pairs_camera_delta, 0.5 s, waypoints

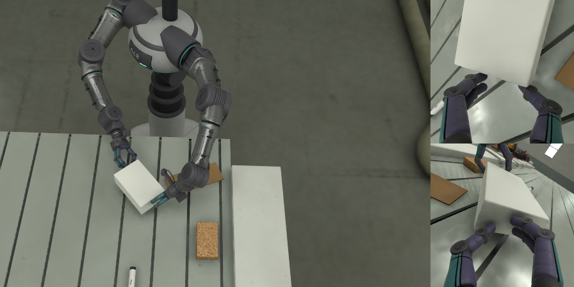R -268 67 1622, 39 89 -23, -68 11 -72, 17, tips 0 -13 95, 8 14 95, -8 16 96. L -164 171 1554, -63 48 61, 55 -28 79, 36, tips 0 24 96, 8 -23 97, -8 -23 97. Camera 1447, 7 -57 -82

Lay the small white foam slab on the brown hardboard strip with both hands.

R: position x=+48 y=-19 z=+7 rotation rx=+0.1 ry=-1.7 rz=-2.6 grip=+13 thumb thumb_x=+0 thumb_y=-9 thumb_z=+3 index index_x=+0 index_y=+7 index_z=+4 middle middle_x=+0 middle_y=+1 middle_z=+0 | L: position x=+48 y=-26 z=+10 rotation rx=+0.6 ry=-2.0 rz=-2.0 grip=-1 thumb thumb_x=+0 thumb_y=-1 thumb_z=+1 index index_x=+0 index_y=+0 index_z=+0 middle middle_x=+0 middle_y=+0 middle_z=+0
